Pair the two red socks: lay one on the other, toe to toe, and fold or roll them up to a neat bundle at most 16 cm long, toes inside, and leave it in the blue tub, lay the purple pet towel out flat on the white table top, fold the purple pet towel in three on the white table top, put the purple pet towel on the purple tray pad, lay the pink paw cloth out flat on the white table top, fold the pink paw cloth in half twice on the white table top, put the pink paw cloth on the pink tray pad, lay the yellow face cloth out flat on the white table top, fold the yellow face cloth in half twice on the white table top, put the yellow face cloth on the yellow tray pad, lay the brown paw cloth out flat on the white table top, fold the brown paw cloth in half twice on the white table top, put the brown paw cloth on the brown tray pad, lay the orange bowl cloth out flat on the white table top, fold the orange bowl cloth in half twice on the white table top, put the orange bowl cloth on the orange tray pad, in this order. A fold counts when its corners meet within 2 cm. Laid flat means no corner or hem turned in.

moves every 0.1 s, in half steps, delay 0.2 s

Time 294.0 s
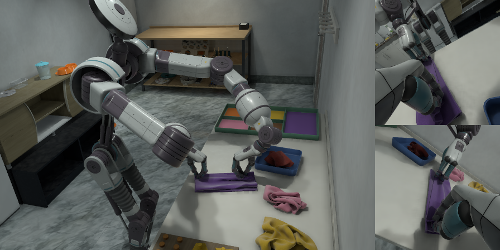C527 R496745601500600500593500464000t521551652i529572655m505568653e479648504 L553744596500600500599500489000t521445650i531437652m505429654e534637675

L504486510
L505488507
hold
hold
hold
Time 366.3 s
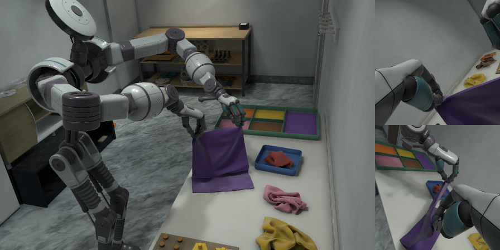C527 R496684599501600500594499535000t520555651i530570655m506565652e408602495 L548685621536579450455562565000t523445652i529433652m505434655e471610759

R525434494502468500500 L490436538502474500500e476426516
R525438494500466500500 L487440545502474500500e471452529
R528438495500466500500 L486444549502474500500e468470538
R528442497500466502500 L484446549502474500500e470480540
R529448493500468502500 L484446545500474502500e472492537
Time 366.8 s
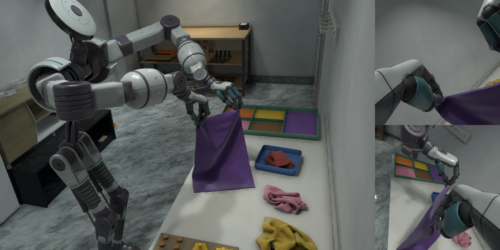C527 R502667597501600500579499561000t520555651i530570655m506565652e407594496 L546668631548576457444565551000t523445652i529433652m505434655e465595766

R527454493500468502500 L484450537500474502500e475498533
R528446495500468500500 L487442529503476504500
R524458496500466500500 L484454527506478509500
R526464496500466500500 L484458525508478513500e486456500
R528462499500468500500 L484456523508478513500e488466502
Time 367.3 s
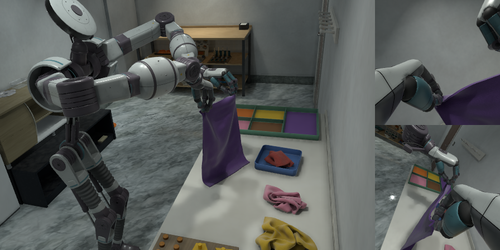C527 R509653596500600500558500581000t520555651i530570655m506565652e411595499 L542654643555578469432563537000t523445652i529433652m505434655e458589773

R527464501500470500500e537502524 L483462519506480513500
R523476502498472502500 L485472519506482513500
R521466502500478498500 L490462512503484508500
R513490502500484500500i499493498 L489482508503488508500
R508498499500490502500 L494492503503494504500
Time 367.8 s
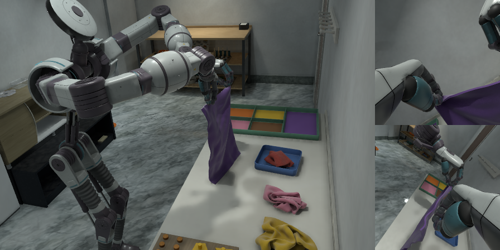C527 R516643596501600501533499594000t521556650i530567654m506565652e420596504 L538644649550585483419553527000t523445652i529433652m505434655e455580772

hold
R500504500498500500500t502506498
Ri500493497
hold
hold
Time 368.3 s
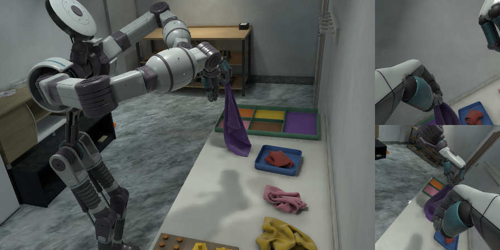C527 R517643596501600500527500596000t521556651i530567654m506565652e421597505 L537643650548586486417550524000t523445652i529433652m505434655e455579771

hold
hold
R502502498
hold
hold
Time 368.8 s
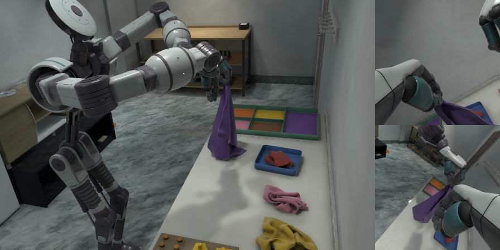C527 R516643596501600500528500596000t521556651i530566654m506565652e421597505 L537643650549586486417551524000t523445652i529433652m505434655e455578771

hold
hold
hold
hold
hold
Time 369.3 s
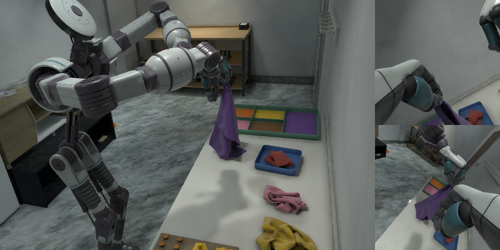C527 R516643596501600500528500596000t521556651i530566654m506565652e421597505 L537643650549586486417551524000t523445652i529433652m505434655e455578771

hold
hold
hold
hold
hold
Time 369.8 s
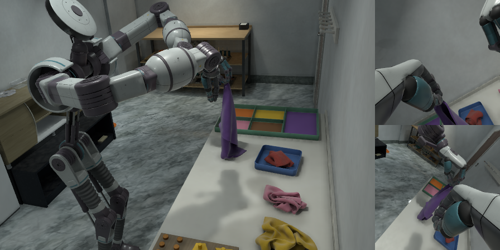C527 R517643596501600500528500596000t521556651i530566654m506565652e421597505 L537643650549586486417551524000t523445652i529433652m505434655e455578771

hold
hold
hold
hold
hold
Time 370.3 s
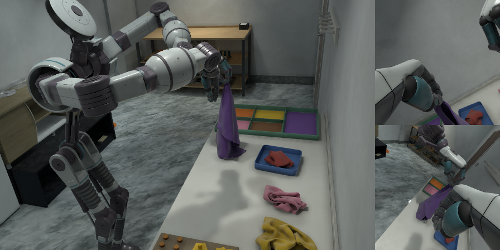C527 R517643596501600500528500596000t521556651i530566654m506565652e421597505 L537643650549586486417551524000t523445652i529433652m505434655e455578771

hold
hold
hold
hold
hold
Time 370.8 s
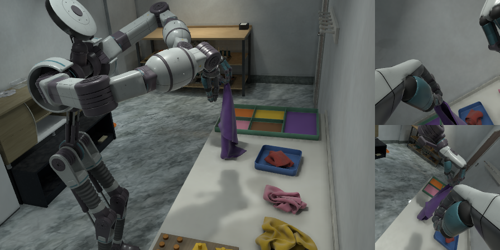C527 R517643596501600500528500596000t521556651i530566654m506565652e421597505 L537643650549586486417551524000t523445652i529433652m505434655e455578771

hold
hold
hold
hold
hold
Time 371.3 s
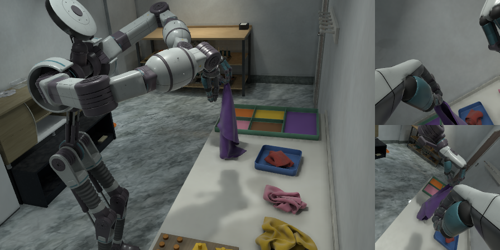C527 R517643596501600500528500596000t521556651i530566654m506565652e421597505 L537643650549586486417551524000t523445652i529433652m505434655e455578771

hold
hold
hold
hold
hold
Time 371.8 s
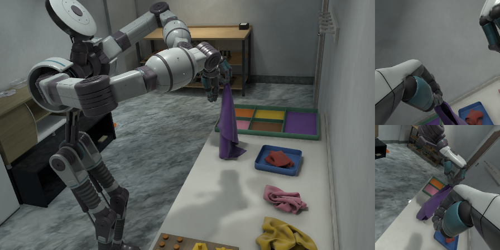C527 R517643596501600500528500596000t521556651i530566654m506565652e421597505 L537643650549586486417551524000t523445652i529433652m505434655e455578771

hold
hold
hold
hold
hold
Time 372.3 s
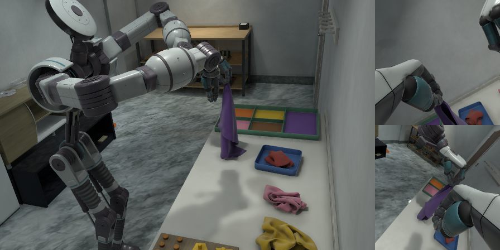C527 R517643596501600500528500596000t521556651i530566654m506565652e421597505 L537643650549586486417551524000t523445652i529433652m505434655e455578771

hold
hold
hold
hold
hold
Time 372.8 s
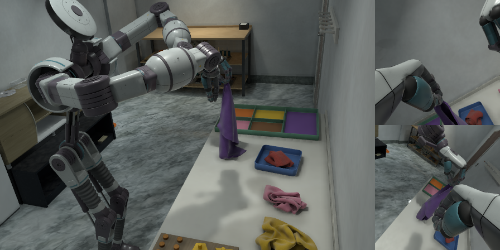C527 R517643596501600500528500596000t521556651i530566654m506565652e421597505 L537643650549586486417551524000t523445652i529433652m505434655e455578771

hold
R496502501504506499500t502509497i499492497m500499500 L500496500500498500500t500487495i500505498m501508496
R494506501508510501500t503513495i499489496m500498499 L500492498t501478490i500511496m501511495
R489510498514516500500t502507497i499492497m500499500 L499490496500496500500t502474488i500513495m501512494
R485514496516520499500t502497501i500499499m500503501 L499488496
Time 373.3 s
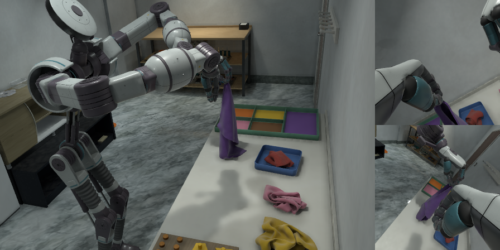C527 R516644596501600503531497595000t520556650i530567654m506565652e420598504 L537643650549586486417550523000t523444652i529433652m505434655e455578771

R481516497520524499500t501490502i500503500m500506502e455516465 L499486496502496500500t502475488i500513494m502512494
R482516499522526498500t501490503i500503501 L499484496502494500500
R482516499522526498500t501491502i500504501m500505501 L499484496500494500500i499514494
R482518501522526498500 L499486496500494500500
R484518501522528498500t500497500i500503500m500503500 L501486496500494498500
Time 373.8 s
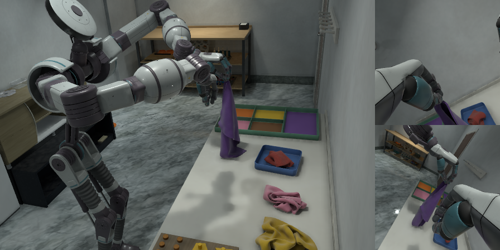C527 R512647596504598519550482584004t521546653i530570655m506571654e409603495 L537639649549586489416550520000t524443651i531433652m506435655e456576769

R484520501522528498500i500501500m500501500 L501486496500494498500
R484520499520526499500t500497500i500502500m500502500 L501488496500494500500
R484518499520526499500t500498500 L501488494500494500500
R484518501522526496500t500498500i500503500m500502500e458500481 L501488494502494500500
R484520501522526496500 L501488496502494500500
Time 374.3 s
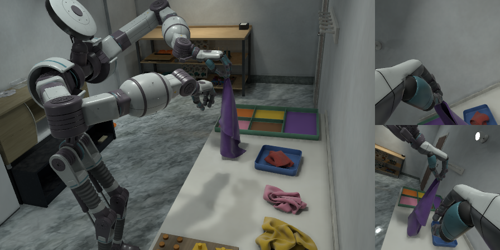C527 R508652597511593535569467565011t521542653i530573655m506574654e397607489 L537636648550586491415551515000t524443651i530433653m506435655e457574766

R486520500522526498500t500498500i500503500m500502500 L499486496500496500500
R486520502520526499500 L499486494500496498500
R488520502518524499500t500497500i500502500m500502500e476500490 L499490496500494498500
R489516504516520499500m500502500 L501492496e502484486
R488518502516518499500t500498500i500502500m500502500 L501494496500496500500
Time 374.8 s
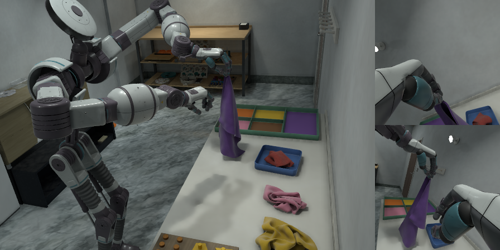C527 R505657598523585548580456540016t521540653i530577655m506576654e389605485 L537632647551586493415552511000t524443651i530433653m506435655e458572763

R490512500516520497500m500502500 L501488494500496500500
R488522500518522499500e476594488 L499498494500494502500
R492518499520524499500t500498500i500501500m500502500e474586492 L501490494
R492518501520526499500t500499500m500501500e477578496 L501490494500496498500
R490518502520528497500t500497500i500502500m500502500e478572500 L501488494500494498500
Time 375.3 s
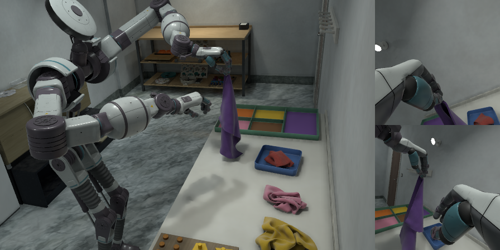C527 R502661599533577555585451517021t521538653i530579655m506579654e383624482 L538631646551586495415551508000t524443651i530433653m506435655e459569760

R489524504520528499500t501499500i500501500m500501500 L499496496502494500500
R492522503522526498500t501498500i500502500m500502500 L499490494502492500500
R492524503522526498500i500501500m500501500 L499492492500492500500
R493526505522528496500t500498500i500502500m500502500 L501494492500492498500
R493522509520528497500t500499500i500501500m500501500 L501492492502490498500
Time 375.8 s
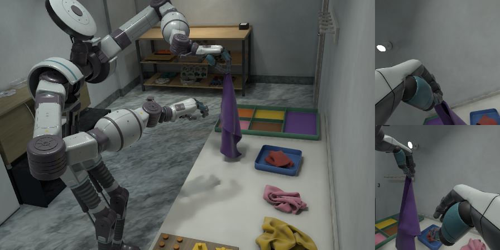C527 R501665600546567559586450490025t522535653i530580655m506581654e379638483 L537629645552585498415552504000t524443651i530433653m506435655e460567757

R492524514520528499500t500498500i500502500m500502500 L501494492502490498500
R494524513522528498500t500499500i500501500m500501500 L500494490500490498500
R495526515522528498500t500498500i500502500m500502500e515564526 L501496492500490498500
R495526517520526499500t500499500i500501500m500501500 L500494490502490498500
R495524519520526499500t500498500i500502500m500502500 L500492490502490498500
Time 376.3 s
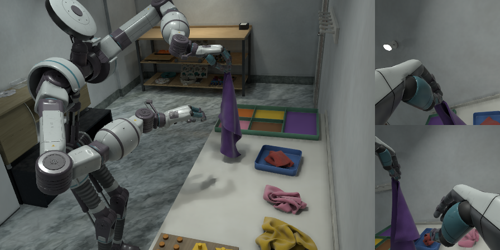C527 R499670602563553557578454457030t521533653i530583655m506583654e379659488 L538627642554584503416554496000t524443651i530433653m506435655e462565749

R495528519520528499500t500499500i500501500m500501500 L500496490502490500500
R498526521520528499500t500497500i500502500m500502500 L500494490500492498500
R498526525520528501500t500499500i500501500m500501500e534576553 L500492490500492498500
R499526527520528501500t500497500i500502500m500502500 L500494488500490498500e505484469
R499526529520528499500t500499500i500501500m500501500 L500494488502490498500
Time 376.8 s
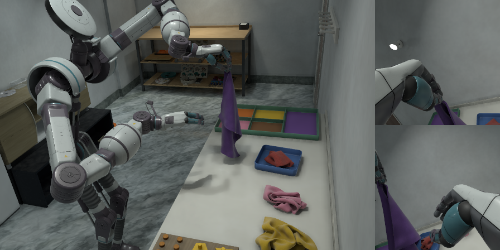C527 R499676606576542549564464432035t521531653i530585655m506586654e384678499 L538625640554584507417555489000t524443651i530433653m506435655e464563743

R501526526520528499500t500498500i500502500m500502500 L498494486502490498500
R499528529518528501500t500499500i500501500m500501500 L498498488502490498500
R499526531518526501500t500498500i500502500m500502500e534570577 L500496488500490498500
R502526532520526501500t500499500i500501500m500501500 L500494488500490498500
R504526534520528501500t500498500i500502500m500502500 L500496488502490500500
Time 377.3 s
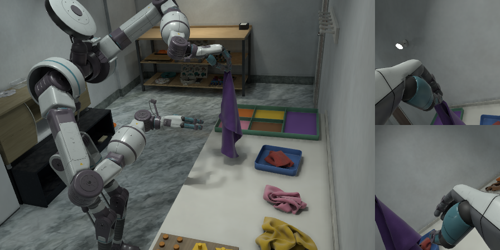C527 R498681612587533536545478413038t521529653i530587655m506588654e391697517 L538624637555583513419556482000t524443651i530433653m506435655e466561734

R504522534520528499500i500501500m500501500 L500494488502492498500
R504524534518526499500t500497500i500502500m500502500 L500496488500492498500
R504522532518524499500t500499500i500501500m500501500e499564600 L500498488500492498500
R502518526514520502500t501498500i500502500m500501500e488562595 L500498490502492498500
R501516520511516502500i500501500e485548578 L501500494
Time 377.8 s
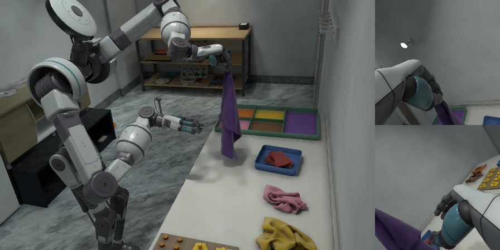C527 R500686619594526521523494403044t521526653i530590655m506590654e395713540 L538623634555582517422557476000t524443651i530433653m506435655e468560727

R500510512506510499500 L499500496500496500500
L500498498500498500500
R500502502
hold
hold
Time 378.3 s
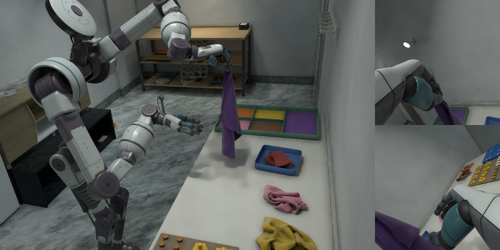C527 R500688621596525514515500401045t522525653i530591655m506590655e393720550 L538623633555582519423558474000t524443651i530433653m506435655e469560724

hold
hold
R500498502
hold
hold
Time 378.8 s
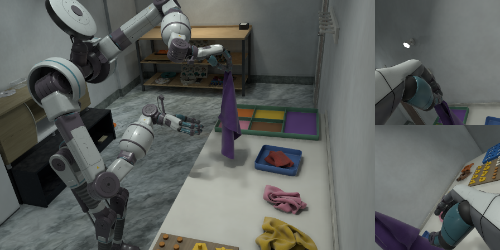C527 R500688622596525515515500401045t522525653i530591655m506590655e393720551 L538623633555581519423558474000t524443651i530433653m506435655e469560724

hold
hold
hold
hold
hold
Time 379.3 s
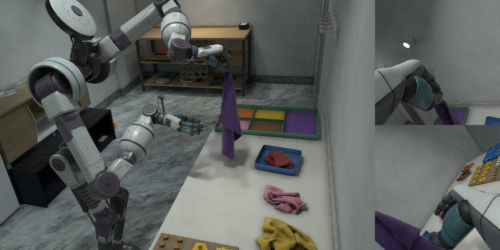C527 R500688622596525515515500401045t522525653i530591655m506590655e393720551 L538623633555581519423558474000t524443651i530433653m506435655e469560724

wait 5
R507498503m500501500e497510519 L500496498
R514494510500504500500t500499500i500501500e498518535 L499494496500498500500
R519492515500506500500e499522555 L501490494500494500500
R525486518502506500500t500498500i500501500m500501500e500524569 L503486491500492500500
R528488522500506500500i500501500e501524575 L502488489500492500500
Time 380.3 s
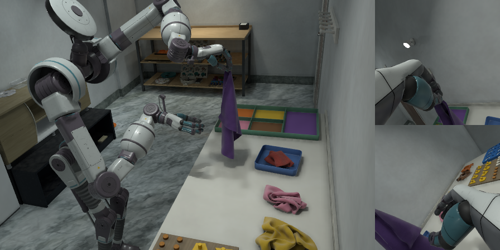C527 R503687623596525513513500401046t522525653i530591655m506591655e393723557 L538622632555581520423558473000t524443651i530433653m506435655e469559723

R530486523500508500500i500501500m500501500 L500488490500494500500
R528484522500508500500m500501500 L500486490500494500500
R526488520500508500500t500499500i500501500m500501500 L503488491500492500500
R523492516 L503492491500494500500e499492480
R517494513500504500500 L501492494500496500500
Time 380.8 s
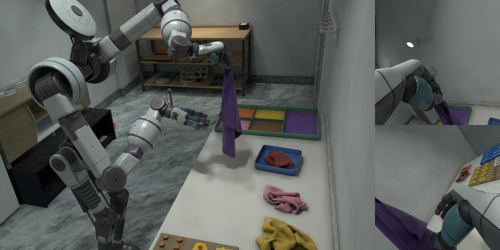C527 R510683629596526506507500400049t521523653i530593655m506593655e398725573 L538619630553582523425558467000t524443651i530433653m506435655e469558717

R509496507
hold
R500498500 L500500500
hold
hold
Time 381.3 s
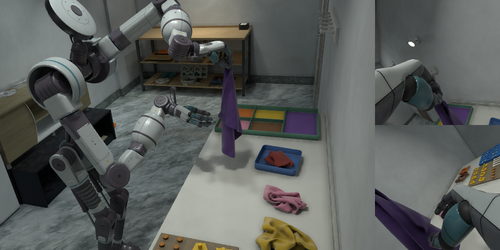C527 R512683630596526505505500400050t521523653i530593655m506593655e400724576 L538618629552582524426558466000t524443651i530433653m506435655e469557716

hold
R500500498
hold
hold
hold
